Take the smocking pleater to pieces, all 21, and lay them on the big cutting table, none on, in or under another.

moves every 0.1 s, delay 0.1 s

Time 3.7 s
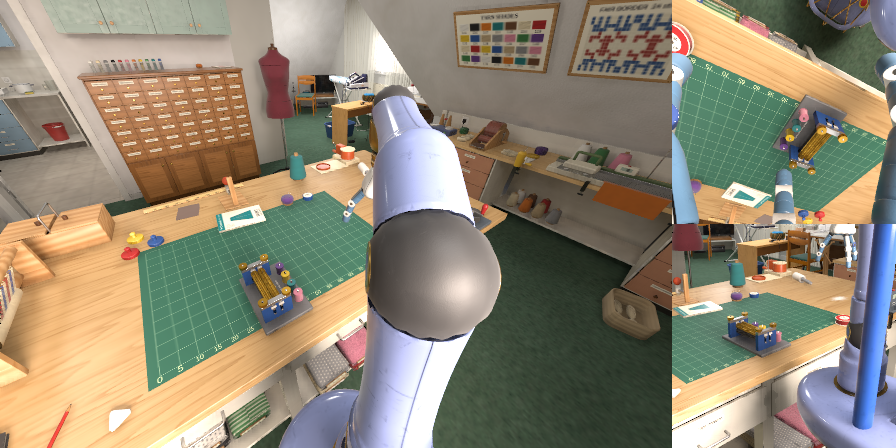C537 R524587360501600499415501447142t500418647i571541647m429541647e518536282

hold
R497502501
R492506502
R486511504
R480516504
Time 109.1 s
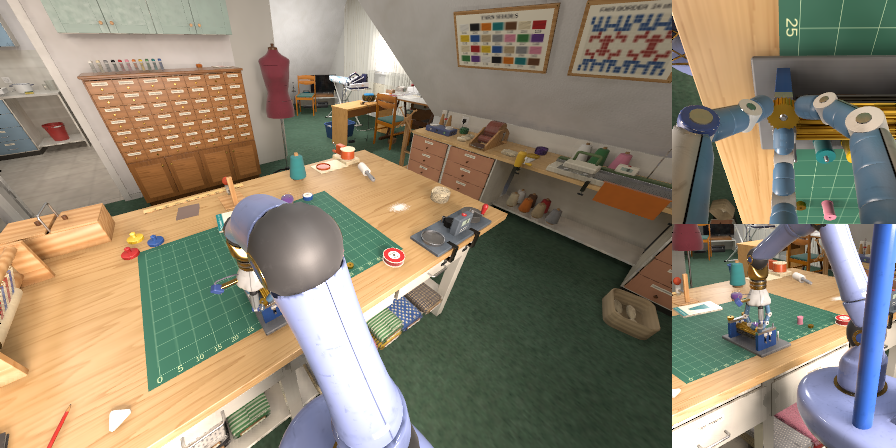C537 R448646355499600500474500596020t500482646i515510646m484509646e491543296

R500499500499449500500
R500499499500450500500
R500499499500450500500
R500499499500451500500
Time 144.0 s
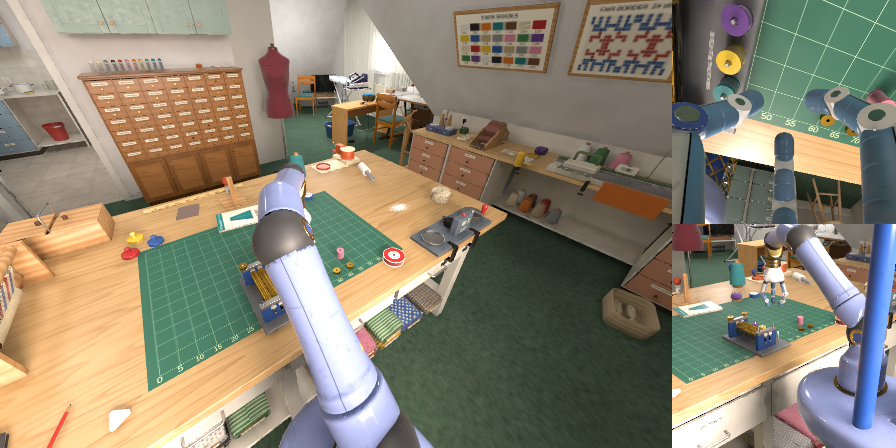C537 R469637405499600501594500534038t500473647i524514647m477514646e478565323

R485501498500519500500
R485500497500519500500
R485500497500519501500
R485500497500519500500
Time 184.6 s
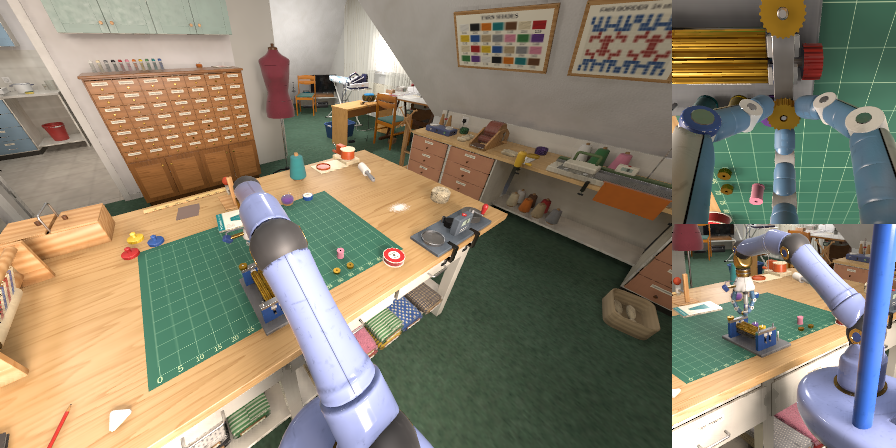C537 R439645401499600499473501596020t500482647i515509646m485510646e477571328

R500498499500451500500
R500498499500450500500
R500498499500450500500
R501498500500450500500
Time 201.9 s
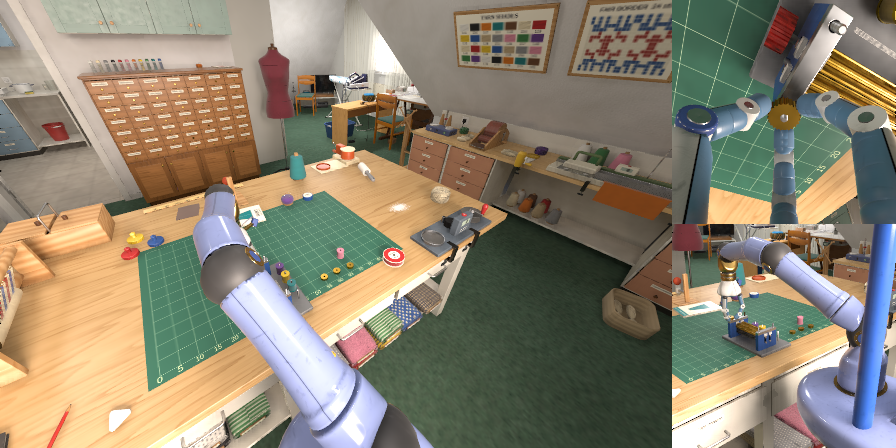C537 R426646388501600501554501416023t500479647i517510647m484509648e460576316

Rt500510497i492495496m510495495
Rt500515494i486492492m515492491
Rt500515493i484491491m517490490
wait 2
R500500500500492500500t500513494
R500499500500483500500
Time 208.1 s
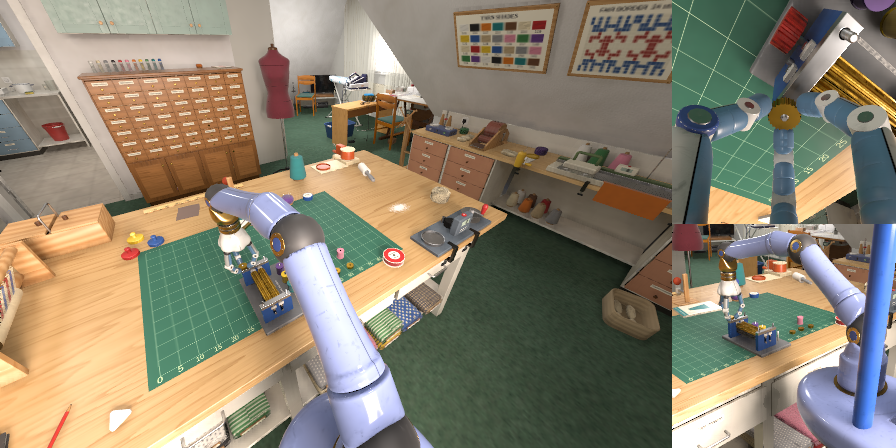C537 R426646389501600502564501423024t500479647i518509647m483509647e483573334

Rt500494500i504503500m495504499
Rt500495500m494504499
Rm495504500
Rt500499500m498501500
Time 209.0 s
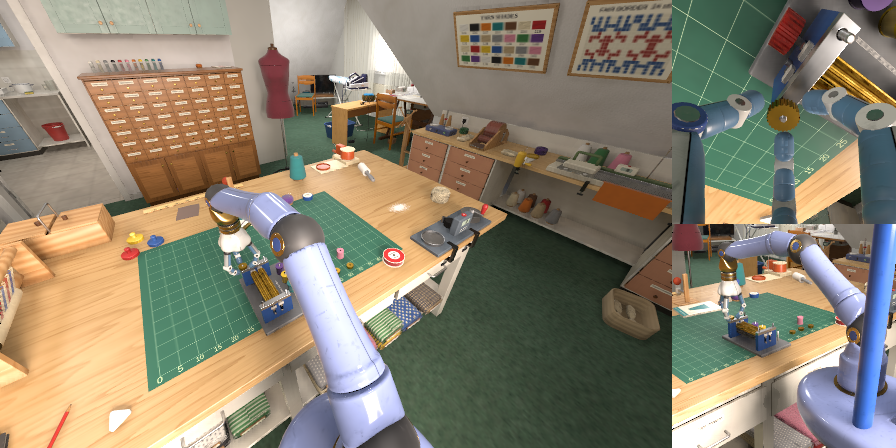C537 R426646389501600501560500420036t500474646i522512646m477513646e483573333

R501500500500530500500
R500500499500538500500i500501500
R500500499500544500500
R500500500500548500500
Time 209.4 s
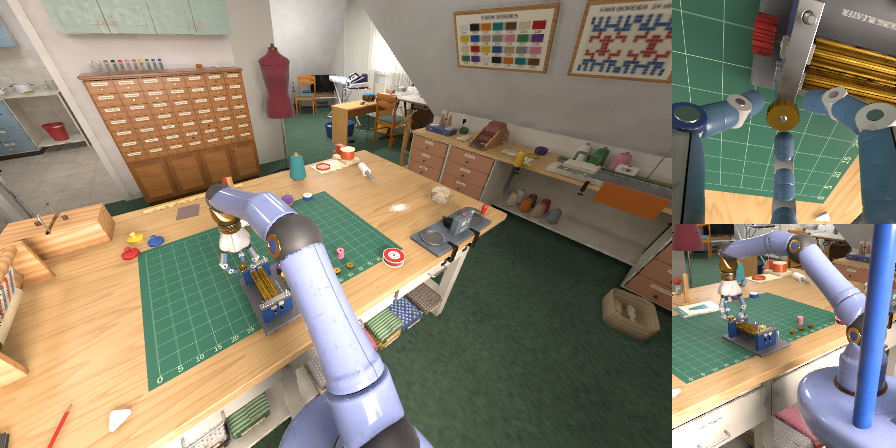C537 R426646388501600501516501401036t500474646i522513646m477513646e481572332

R500500500500550500500
R500500500500550500500
R500500500500550500500
R500499500500549500500e491499492
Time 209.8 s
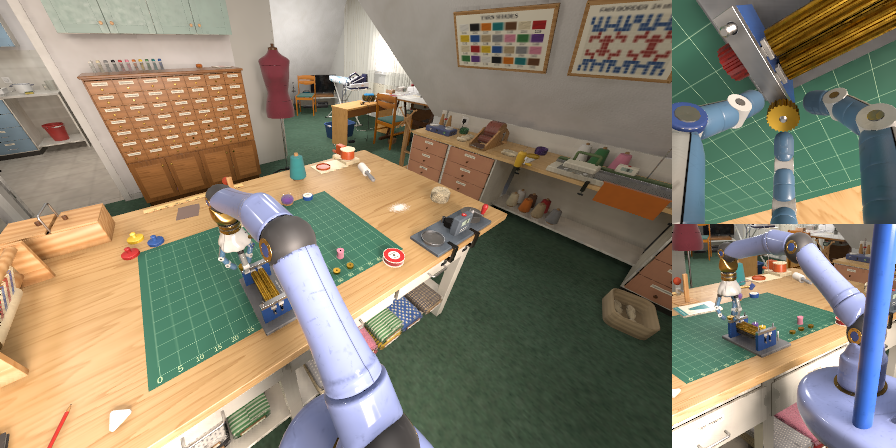C537 R425646388501600500445501417036t500474646i522513646m477513646e479571329

R500499500500549500500
R500499499500550500500
R501500500500550500500
R501500500500550500500
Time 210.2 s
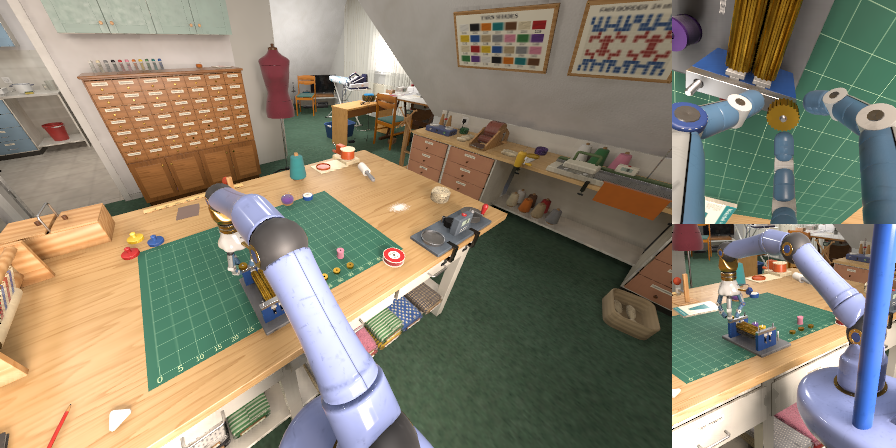C537 R424646388501600499403500475036t500474646i522513646m477513646e475570326

R500500500500550500500
R500500500500550500500
R500500500500550500500
R500500500500550500500
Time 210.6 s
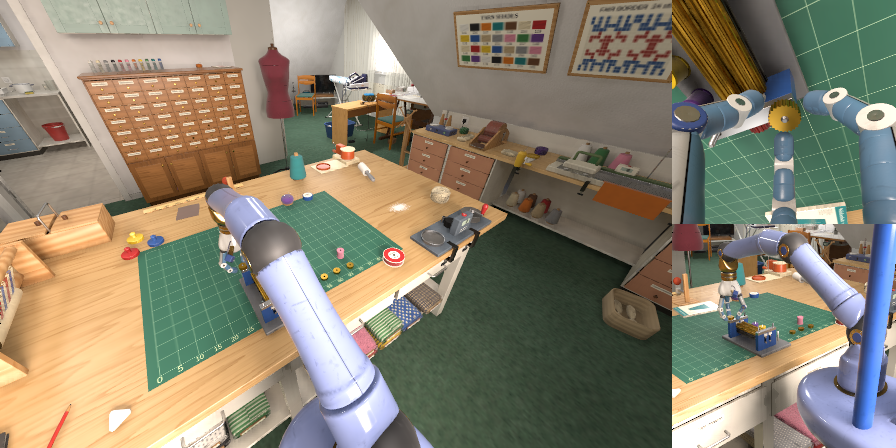C537 R423646389500600499412500548036t500474646i522513646m477513646e473570324

R500500500500550500500
R500500500500549500500
R500500500500550500500
R500500500500550500500
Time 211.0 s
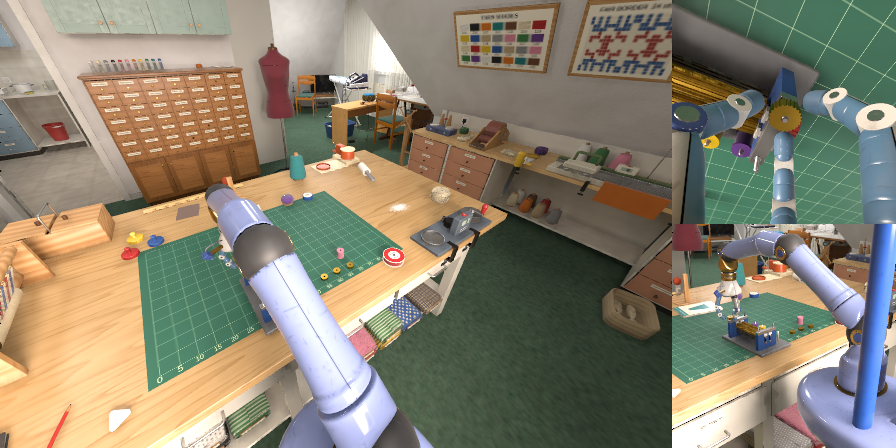C537 R424646390499600499467501594036t500474646i522513646m477513646e470571322

R500499500500550500500
R500499500500550500500
R500499500500550500500
R500500500500550500500
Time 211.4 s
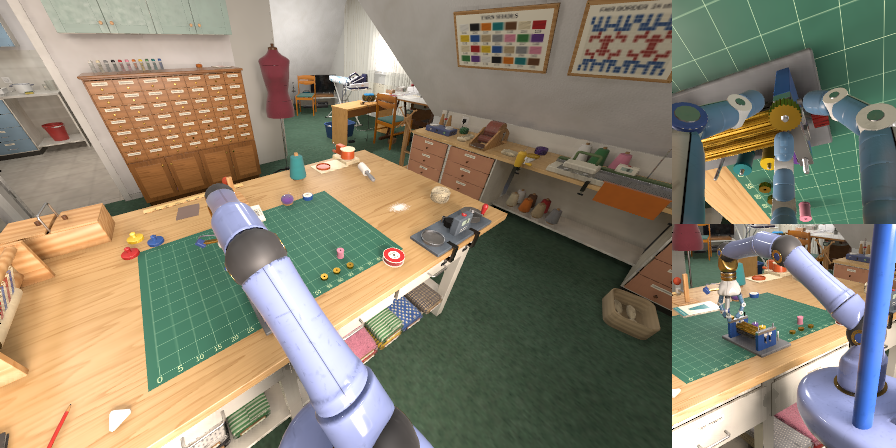C537 R425646390499600500540501592036t500474646i522513646m477513646e467572321

R500500500501550500500
R500500500501550500500
R500499500500549500500
R500500500500550500500
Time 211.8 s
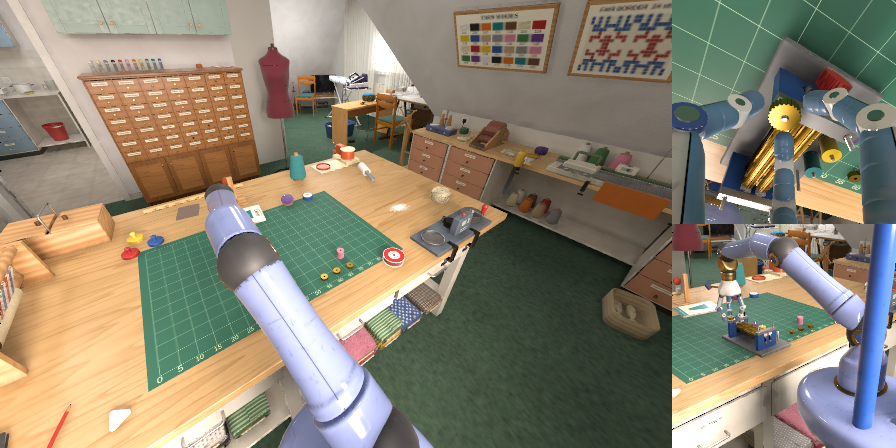C537 R426646390499600501592500540036t500474646i522513646m477513646e464573319

R501500499500550500500
R501500499500550500500
R500500500500550500500e491505494
R500500500500546500500
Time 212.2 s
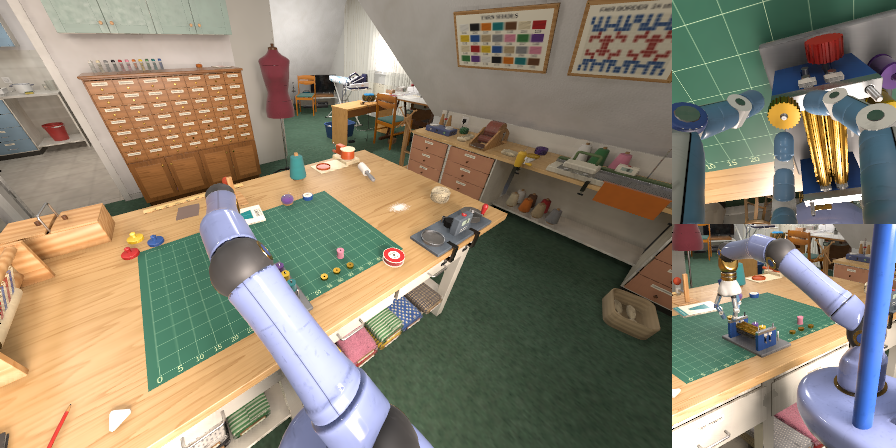C537 R426646389500600501594501467036t500474646i522513646m477513646e461575317

R500500500500541500500
R500500500500534500500
R500500500500525500500
R500500500500515500500
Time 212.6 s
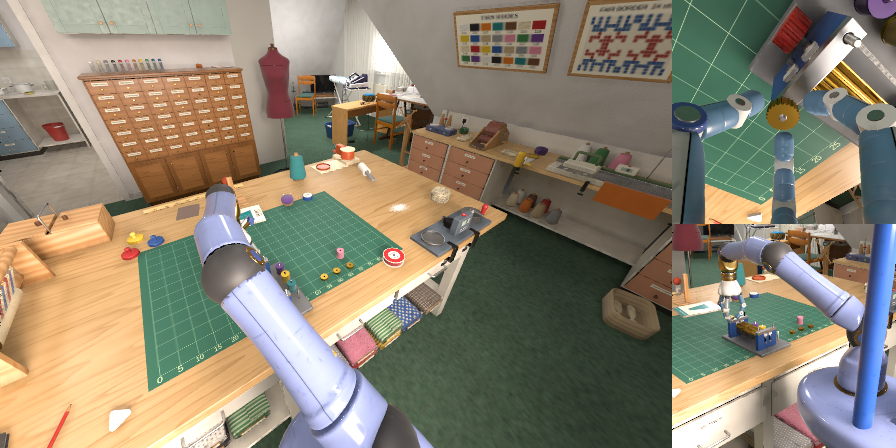C537 R426646388500600501562501421036t500474646i522513646m477513646e459576316

R500500500500507500500
hold
hold
Rt500503500i498499500m501499500
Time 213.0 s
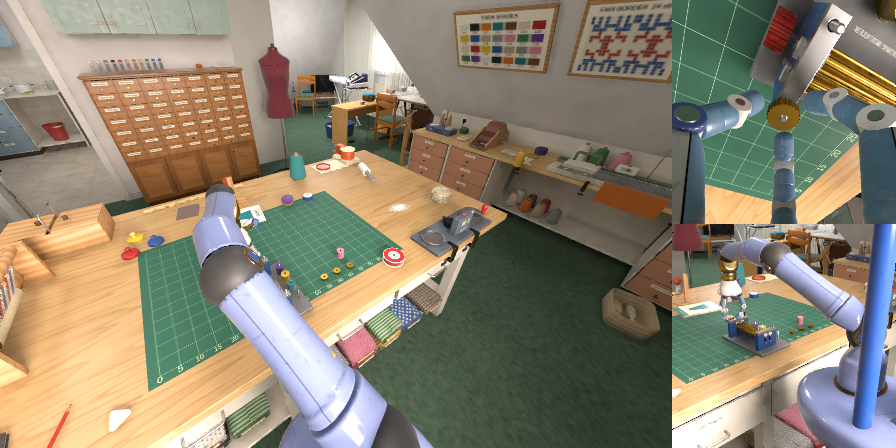C537 R426646388501600501554501416036t500474646i522513646m477513646e459576316

Rt500505500i496498500m503498500
hold
Rt500505500i496498500m503498500
Rt500505500i496497500m503498500
Rt500502500m503498500
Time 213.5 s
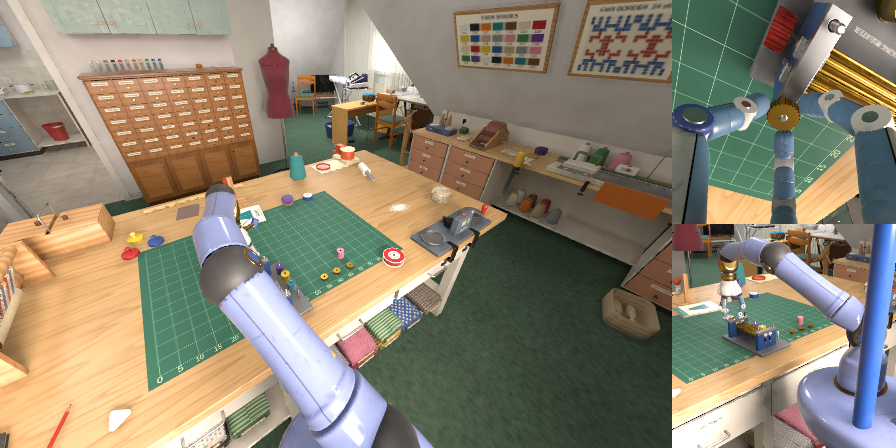C537 R426646388501600501554501416027t500479647i518511646m480511646e459576316

Rt500499500i496497500m503498501
Ri501500500m503498501
Rm504498501
Rm505497500
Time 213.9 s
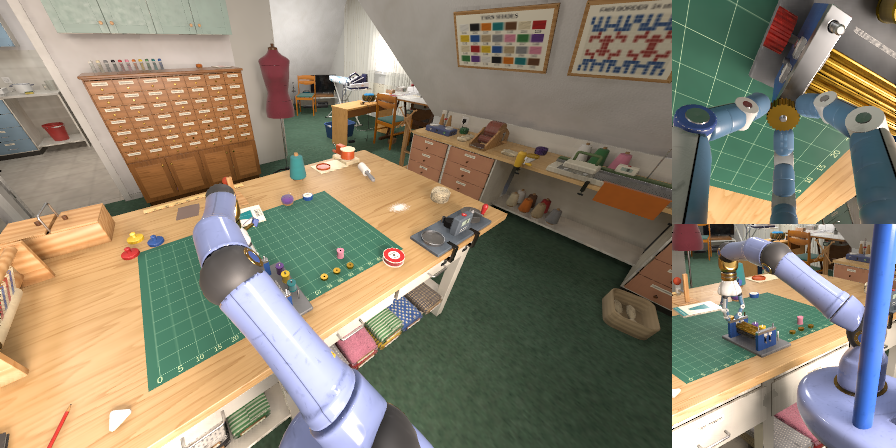C537 R426646388501600501554501416025t500478647i518510647m484509648e459576316

Rt500504499i494497498m505498498
Rt500508497i489494496m509495495
Ri490495496m508496495
Rt500508497i490495496m509495495
Rt500508497i489494495m511494494
R501499500500496500500t500509496i488493494m512493493
R501499500500489500500
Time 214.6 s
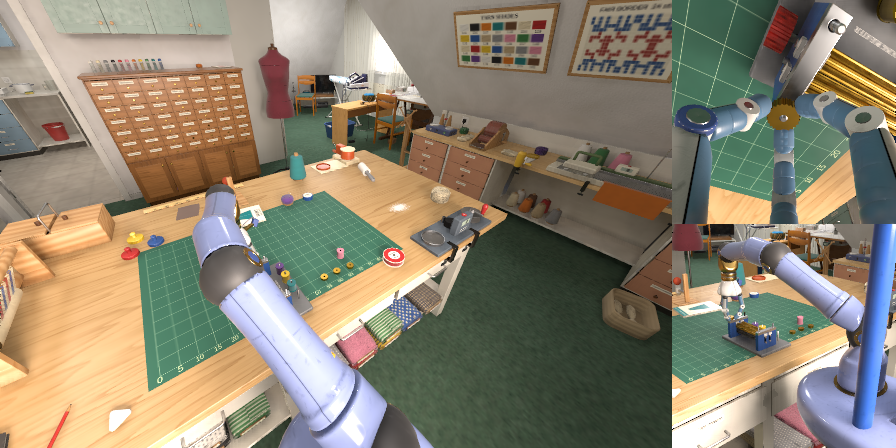C537 R426646388501600501554501416021t500480646i516509647m485509647e459576316

R500499500500479500500
R500499500500470500500
R500499500500462500500
R500499500500456500500t500510496i487491493m514494493
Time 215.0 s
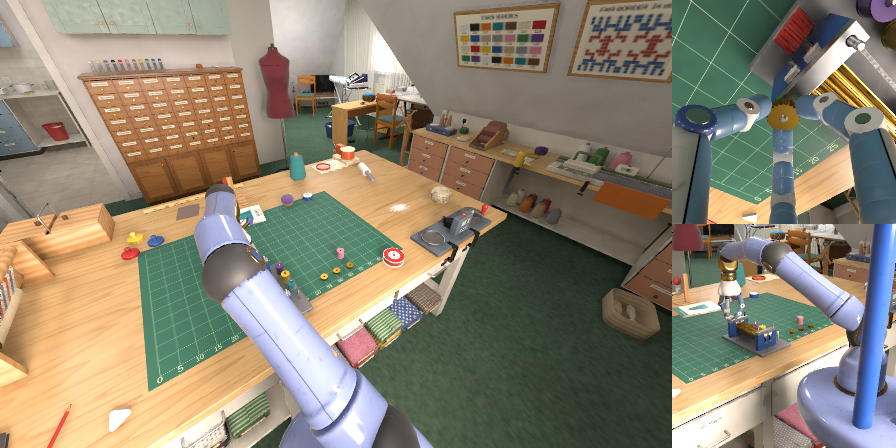C537 R426646389500600501580500440021t500480646i515510646m484508647e461575317

R500499500500451500500t500511495i486490492m516493492
R500499500500450500500t500512495i484489491m517493491
R500499500500450500500
R500498500500450500500
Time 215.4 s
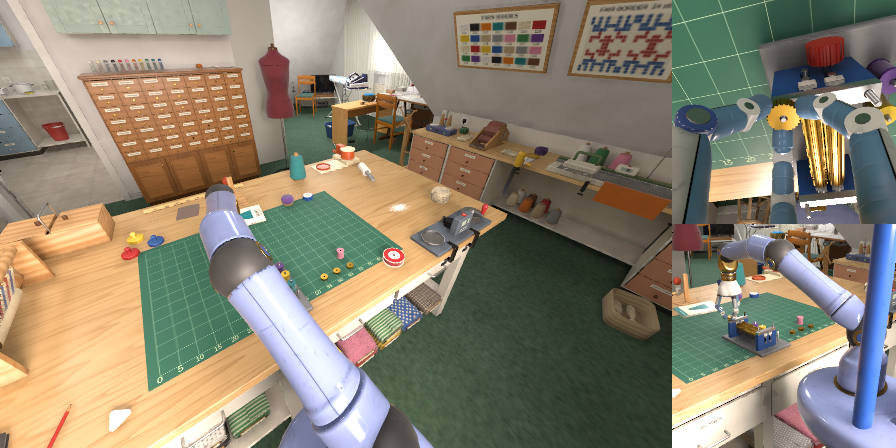C537 R426646390500600501600500508020t500481646i515510646m484508646e464573318

R500498499500450500500
R500499499500450501500
R500499499500450500500
R500499500500450500500
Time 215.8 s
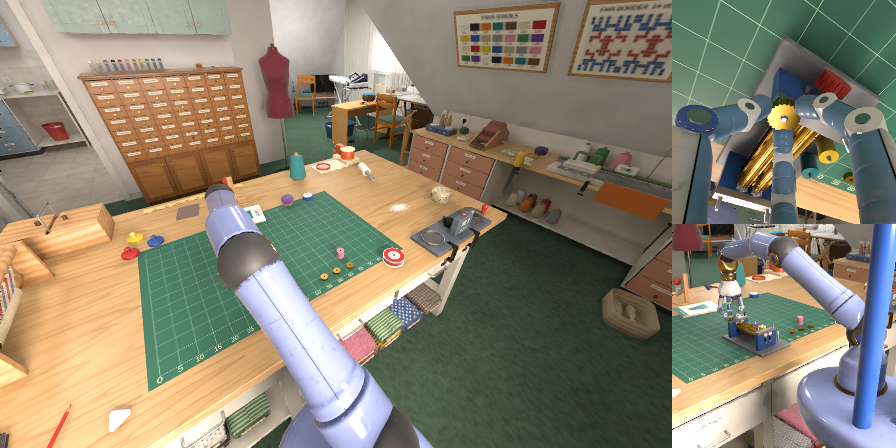C537 R425646390498600501569500573020t500481646i515510647m485508646e467572320

R500499500499450500500
R500498499499450500500
R500498499500450500500e504499502
R500498499500450500500e504499502
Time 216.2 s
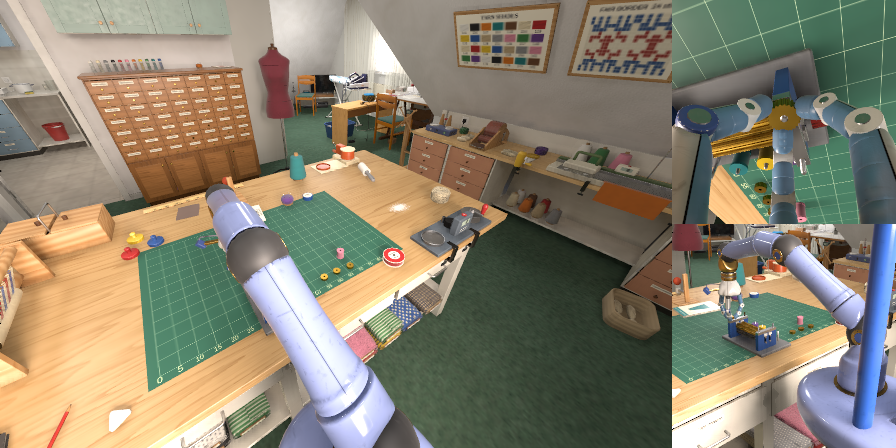C537 R424646390499600499501501600020t500481646i515510647m484508647e469571322

R500498499500449500500i484488490m518494490
R500499499500450500500
R500499499500450500500
R500498499499450500500m517493491
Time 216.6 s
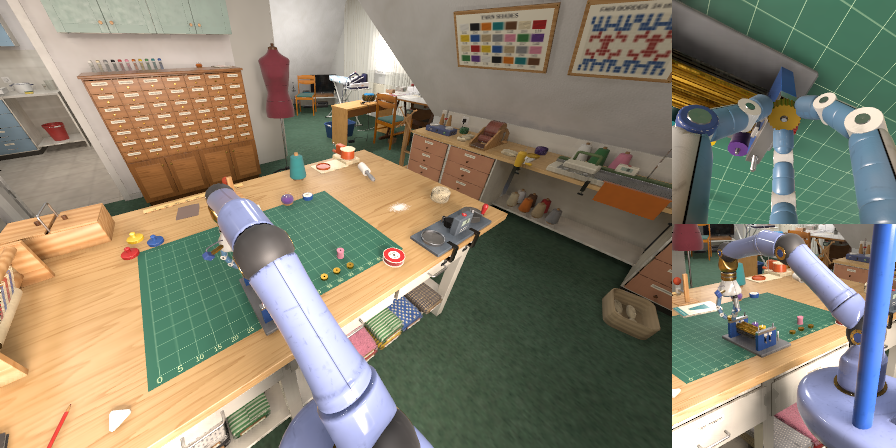C537 R423646389499600499433500574020t500481646i515510646m484509647e472570324

R500498499500450500500
R500499499500450500500
R500499499500449500500
R501499499500450500500
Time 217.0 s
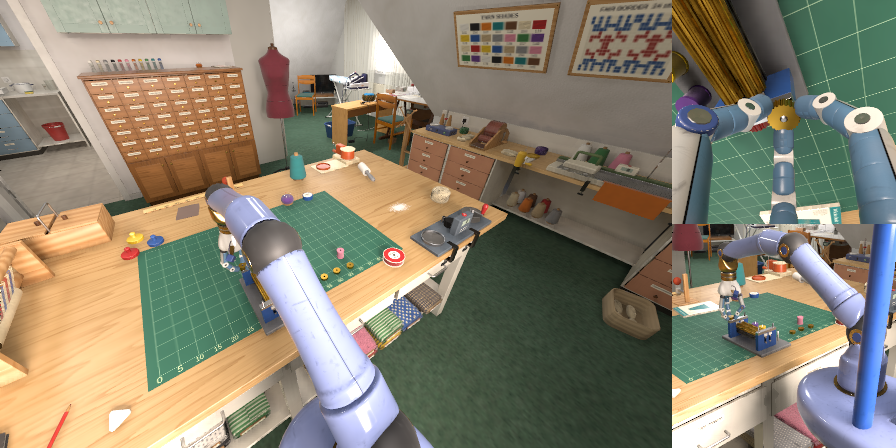C537 R423646388500600499400500509020t500481646i515509646m484509647e475570326

R501499499500450500500
R500499499500451500500
R501498499500450500500
R501498499500450500500
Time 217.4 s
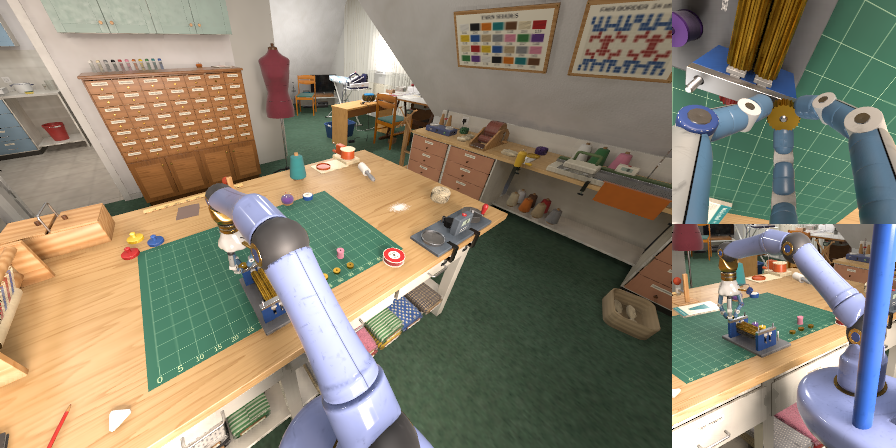C537 R424646388501600499420500439020t500481646i515509646m484508647e478570328

R501499499500450500500
R501498499500451500500t499512494i484490490m518494491
R501498499500450500500
R501499499500450500500
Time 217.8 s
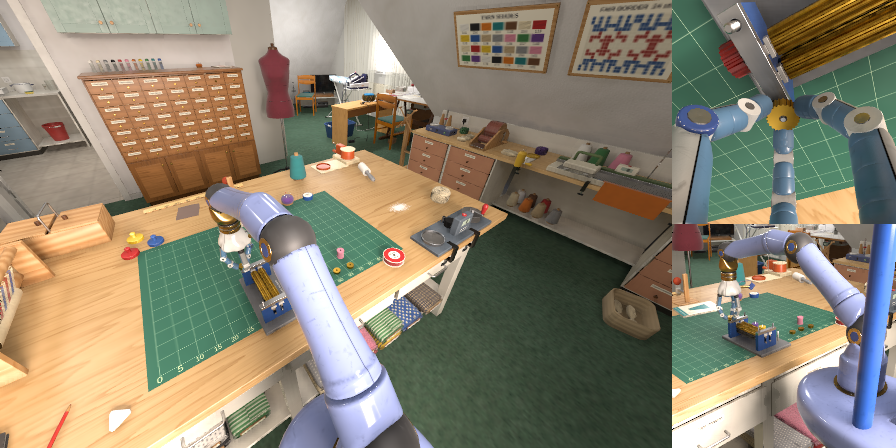C537 R425646388501600500483501401020t500481646i515509646m484508647e481571331

R501499499500453500500
R500499500500459500500
R500499500500467500500
R500499499500474500500
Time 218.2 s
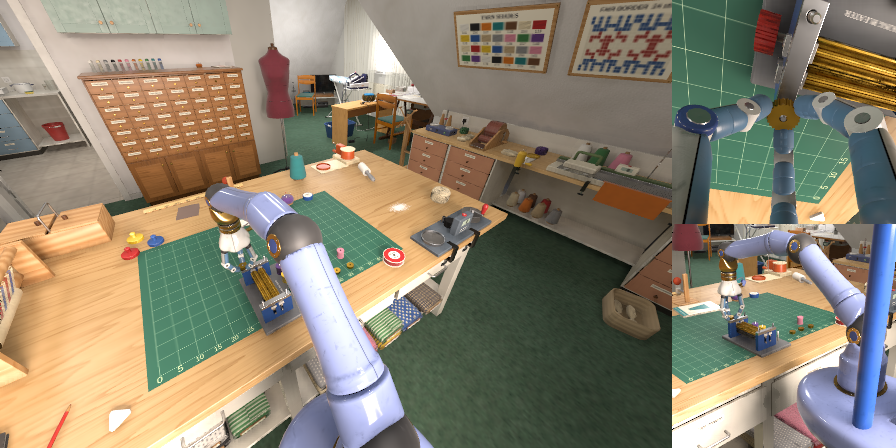C537 R426646388501600501541501409020t500481646i515509646m485509646e482572332

R500499499500484500500t499512494
R501499499500493500500t499508497i488493494m512496495
Rt499508497
Rt499509496i487493493m513496494
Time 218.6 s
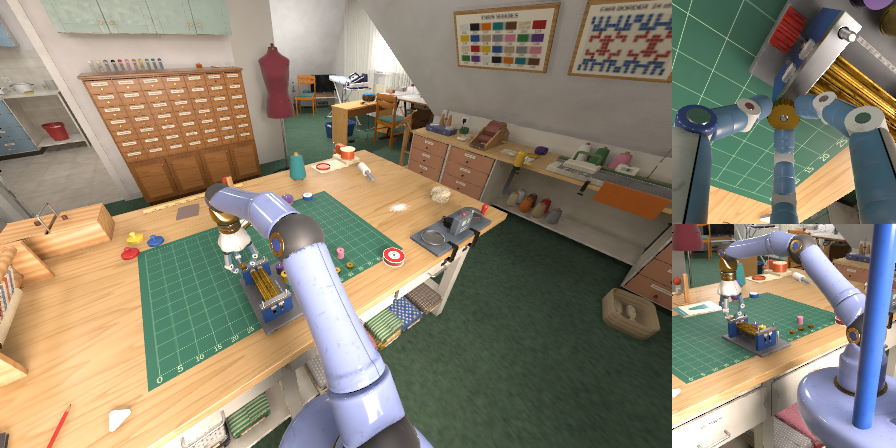C537 R426646388501600501564501423021t500480646i516509646m485509647e483572333

Rt499511495i485492492m515495493
R500499500t499505498i492496497m508497497
Rt500499500i500500501m500500501
Ri501500500m499500500
Rt500498500i501501500m499501500
Rt500498500i502501499m498501499
Rt500497500i502501499m498502499
Rt500496500i505503500m494504500
